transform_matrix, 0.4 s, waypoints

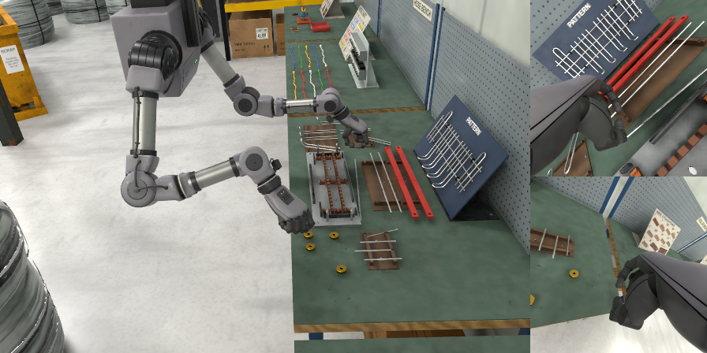R 421 -439 192, 0 0 -100, 87 -50 0, 7, tips 16 31 108, 22 62 110, 5 44 74, -11 40 66, -27 38 60. L 630 217 88, 0 0 -100, -98 18 0, 3, tips 15 -34 109, 22 -59 110, 5 -44 74, -11 -40 66, -27 -37 59. Base. Camera 490 -1387 955, -12 84 -52, 99 10 -7
right matrix: 0.500 0.866 0.003 0.421 0.866 -0.500 -0.005 -0.439 -0.003 0.005 -1.000 0.192; gripper: 0.007; thumb: 0.016 0.031 0.108; index: 0.022 0.062 0.110; middle: 0.005 0.044 0.074; ring: -0.011 0.040 0.066; little: -0.027 0.038 0.060
left matrix: -0.176 -0.984 0.001 0.630 -0.984 0.176 -0.002 0.217 0.002 -0.001 -1.000 0.088; gripper: 0.003; thumb: 0.015 -0.034 0.109; index: 0.022 -0.059 0.110; middle: 0.005 -0.044 0.074; ring: -0.011 -0.040 0.066; little: -0.027 -0.037 0.059
base: 0.000 0.000 0.000

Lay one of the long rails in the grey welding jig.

right matrix: 0.500 0.866 0.003 0.421 0.866 -0.500 -0.004 -0.439 -0.003 0.004 -1.000 0.191; thumb: 0.015 0.031 0.109; index: 0.022 0.061 0.110; ring: -0.012 0.040 0.065; little: -0.027 0.038 0.059
left matrix: -0.170 -0.985 0.001 0.630 -0.985 0.170 -0.004 0.217 0.004 -0.001 -1.000 0.087; gripper: 0.004; thumb: 0.016 -0.033 0.109; index: 0.022 -0.060 0.111; ring: -0.012 -0.040 0.065
base: -0.003 0.036 -0.034
